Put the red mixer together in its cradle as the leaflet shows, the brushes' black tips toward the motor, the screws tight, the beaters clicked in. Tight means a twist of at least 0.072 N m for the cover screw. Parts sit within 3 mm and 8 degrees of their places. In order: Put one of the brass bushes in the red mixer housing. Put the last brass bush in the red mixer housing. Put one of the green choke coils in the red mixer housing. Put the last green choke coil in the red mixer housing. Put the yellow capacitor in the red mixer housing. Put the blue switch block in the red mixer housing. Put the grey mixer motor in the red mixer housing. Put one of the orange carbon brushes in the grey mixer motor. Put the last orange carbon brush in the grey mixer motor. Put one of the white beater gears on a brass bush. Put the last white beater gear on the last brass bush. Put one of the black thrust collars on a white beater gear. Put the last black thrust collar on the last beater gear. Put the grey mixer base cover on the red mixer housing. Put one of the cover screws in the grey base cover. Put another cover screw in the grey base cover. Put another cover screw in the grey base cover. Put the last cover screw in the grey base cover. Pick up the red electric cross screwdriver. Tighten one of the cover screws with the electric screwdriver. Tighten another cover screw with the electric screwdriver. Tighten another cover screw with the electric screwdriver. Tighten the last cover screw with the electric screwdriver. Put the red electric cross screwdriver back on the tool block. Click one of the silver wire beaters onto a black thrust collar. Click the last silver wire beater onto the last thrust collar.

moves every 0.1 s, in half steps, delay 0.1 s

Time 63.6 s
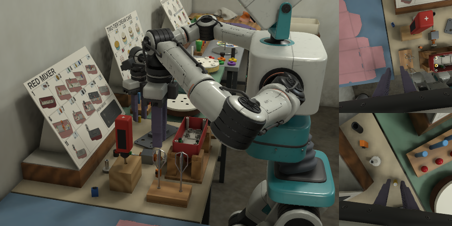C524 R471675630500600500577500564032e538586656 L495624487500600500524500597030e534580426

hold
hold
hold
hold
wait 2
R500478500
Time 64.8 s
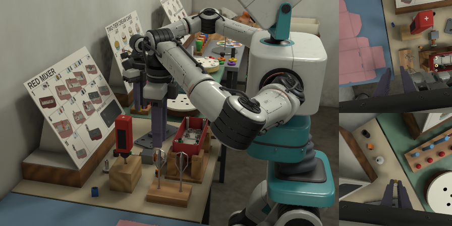C524 R473657628499600500577500564013e542575657 L495624487500600500524500597030e534580426

R550426440500502498500e518454501
R559436426e518456499
R568452418500502498500e515462495
R571466413498502498500e510466490
R574480409498504498500
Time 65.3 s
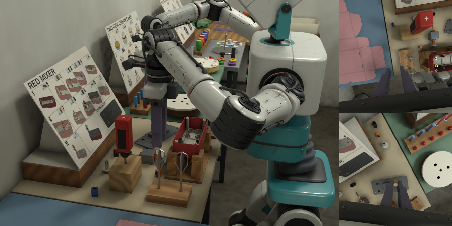C524 R488640610499600501578500562013e546563657 L495624487500600500524500597030e534580426

R574488407 L500500500
R576494406500502498500
R576498406
R574502407498502498500e486472458
R569506414e485472452
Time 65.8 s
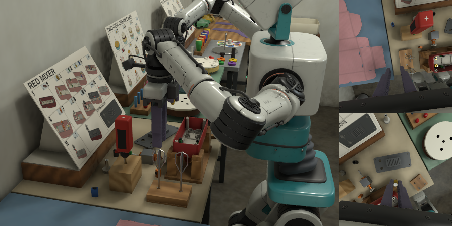C524 R509637585500600501580500560013e544556648 L495624487500600500524500597030e534580426

R558512428
R543520447
R523536469
R510552488
R503552495
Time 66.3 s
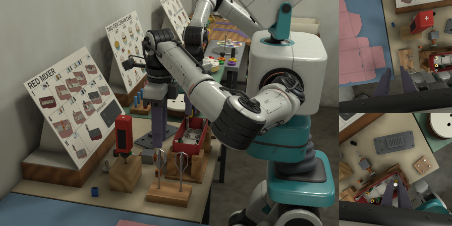C524 R520644570500600500580500560013e539555639 L495624487500600500524500597030e534580426

R500542498
R500526500500502500500
hold
hold
hold
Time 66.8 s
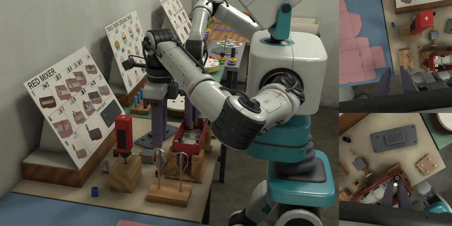C524 R521651570500600500581500559013e537558639 L495624487500600500524500597030e534580426

hold
R500500500
R500502500
R500506500
R500508500
R500508500
R500508500
R500508500
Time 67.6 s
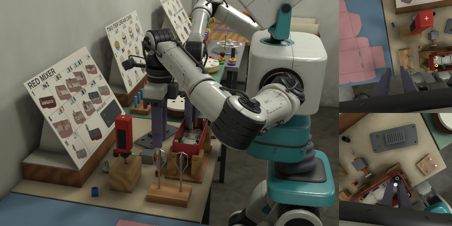C524 R521653570500600500581500559013e537559638 L495624487500600500524500597030e534580426

R502510500
R500510500500498500500
R500506500e501496496
R500502500500500500500
hold
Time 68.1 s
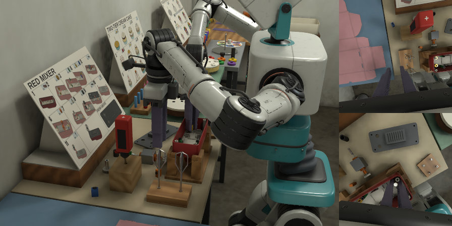C524 R521655570500600500580500560013e537559638 L495624487500600500524500597030e534580426

hold
R500502500500500500515
R500502500500500500505
hold
hold
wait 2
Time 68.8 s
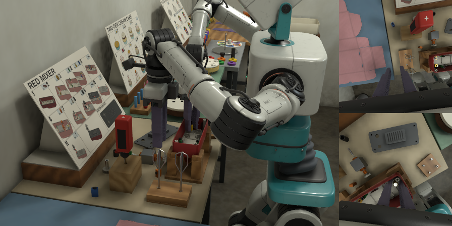C524 R521655570500600500580500560018e536559637 L495624487500600500524500597030e534580426

R500488500 L491506504500508500500
R500468500 L473516509500520500500
R498452502 L458526512500538500500
R501444504 L448534516500556500500
R504444520 L444536519500568500500
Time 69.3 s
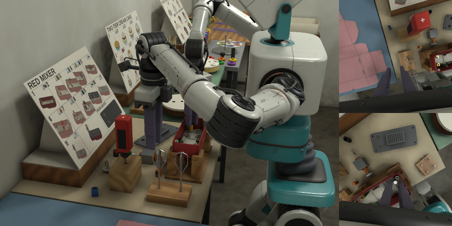C524 R521648570500600500580500560018e539555639 L488628489501600500544499590030e529580430

R507448548 L446534518500574502500e470496524
R511454577500500500503 L452532515500578502504
R515458601e569498587 L454528515500578502500
R515464613500500500507e580508591 L456530514500576502500
R516470617e586520588 L458528514501576504500
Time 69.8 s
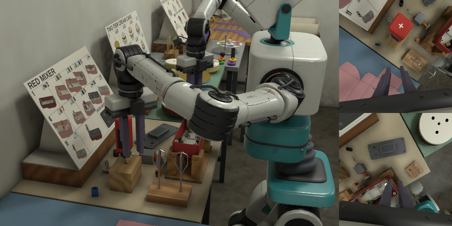C524 R523636586499600499580501560018e551553654 L476637493501600500588499547030e522580435

R516474619502500498504e589530581 L460528514501578504505
R519476621e589536571 L461528511500578502500
R517480623e589542563 L461530511500578500497
R517482623e587544551 L460530514500576502500
R517482621 L460532514500576502500
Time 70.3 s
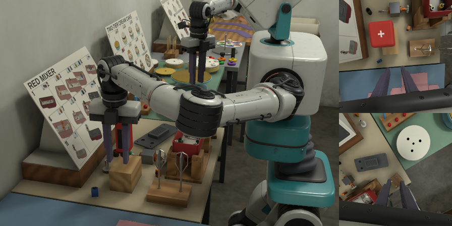C524 R528628621500600499580501560029e581565679 L464646496501600500595499469035e514583442

R516484615 L459532512500578502500
R513488599504500499504 L458536512500578502500
R510490573 L456540514500576502500e479512528
R504494544 L456548514500574502500e474514535
R502498520 L456554512500572502500e476520535
